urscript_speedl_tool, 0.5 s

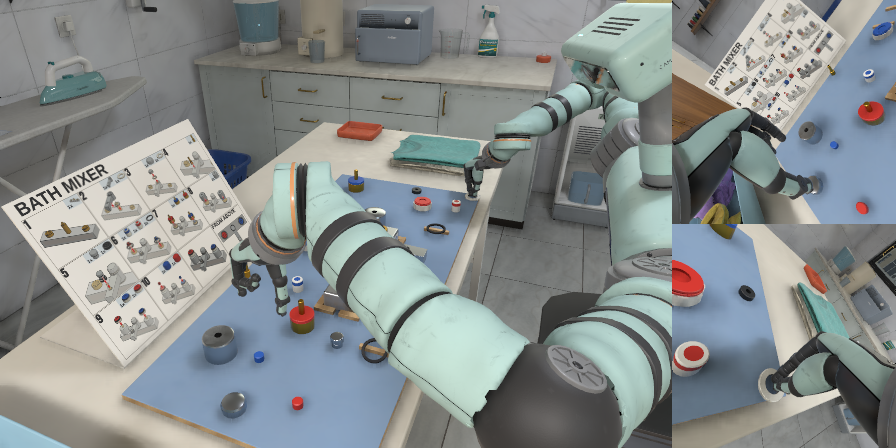R 325 563 1124, 0 100 0, -37 0 93, 0, tips 8 37 104, 15 41 105, 6 36 61. L -110 407 520, 0 100 0, 82 0 -58, 37, tips 13 -5 105, 12 -73 105, 5 -37 62. Base. Camera 587, -1 50 87, 100 3 0

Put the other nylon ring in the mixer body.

speedl(in_tool([-0.008, 0.004, 0.001, 0.00, 0.00, 0.00]), a=5) # right
rq_move(255) # right
set_thumb([0.000, -0.008, 0.003]) # right
set_index([-0.002, 0.007, 0.004]) # right
set_middle([0.000, 0.000, -0.005]) # right
speedl(in_tool([0.000, 0.000, 0.000, 0.00, 0.00, 0.00]), a=5) # left
rq_move(136) # left
set_thumb([0.000, 0.000, 0.000]) # left
set_index([0.000, 0.000, 0.000]) # left
set_middle([0.000, 0.000, 0.000]) # left
set_base([0.000, 0.000, 0.000])
